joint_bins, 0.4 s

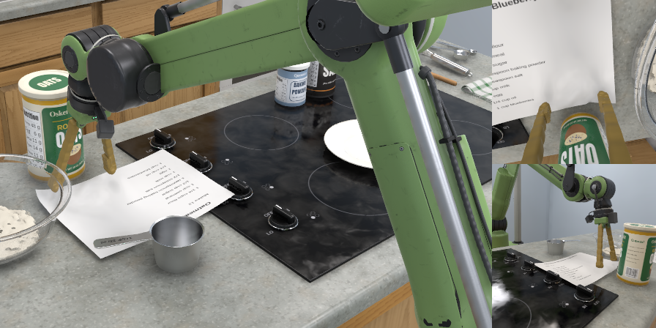R joints -3 31 116 0 76 2, 875 35 37, 22 0 -98, 0 100 0, 91. Torso joints 228. Camera -144 594 732, 63 -59 -50, -66 -75 5

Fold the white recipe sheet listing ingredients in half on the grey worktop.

138 115 124 128 160 116 254 128
